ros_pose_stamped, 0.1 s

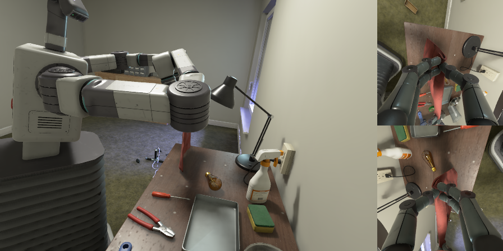R 482 -211 1025, 28 -27 -92, -71 59 -39, 0, tips 0 -10 145, 12 3 146, -12 4 147. L 629 -40 1024, 28 -27 -92, 71 -59 38, 0, tips 0 7 145, 12 -6 146, -12 -6 147. Camera 49 -885 1297, 54 77 -35, 83 -54 9
right_pose: {position: {x: 0.4816, y: -0.2113, z: 1.0254}, orientation: {x: -0.412, y: 0.889, z: -0.187, w: 0.071}}
right_gripper: {position: 0.0000}
right_thumb: {thumb_x: 0.0000, thumb_y: -0.0095, thumb_z: 0.1449}
right_index: {index_x: 0.0115, index_y: 0.0025, index_z: 0.1463}
right_middle: {middle_x: -0.0115, middle_y: 0.0042, middle_z: 0.1469}
left_pose: {position: {x: 0.6291, y: -0.0396, z: 1.0243}, orientation: {x: 0.890, y: 0.412, z: 0.071, w: 0.183}}
left_gripper: {position: 0.0000}
left_thumb: {thumb_x: 0.0000, thumb_y: 0.0071, thumb_z: 0.1454}
left_index: {index_x: 0.0115, index_y: -0.0063, index_z: 0.1463}
left_middle: {middle_x: -0.0115, middle_y: -0.0060, middle_z: 0.1466}

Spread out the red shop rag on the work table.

right_pose: {position: {x: 0.4918, y: -0.1963, z: 1.0477}, orientation: {x: -0.384, y: 0.883, z: -0.253, w: 0.096}}
right_thumb: {thumb_x: 0.0000, thumb_y: 0.0178, thumb_z: 0.1285}
right_index: {index_x: 0.0115, index_y: -0.0188, index_z: 0.1340}
right_middle: {middle_x: -0.0115, middle_y: -0.0186, middle_z: 0.1341}
left_pose: {position: {x: 0.6460, y: -0.0298, z: 1.0475}, orientation: {x: 0.883, y: 0.384, z: 0.098, w: 0.252}}
left_thumb: {thumb_x: 0.0000, thumb_y: -0.0208, thumb_z: 0.1274}
left_index: {index_x: 0.0115, index_y: 0.0152, index_z: 0.1348}
left_middle: {middle_x: -0.0115, middle_y: 0.0164, middle_z: 0.1342}
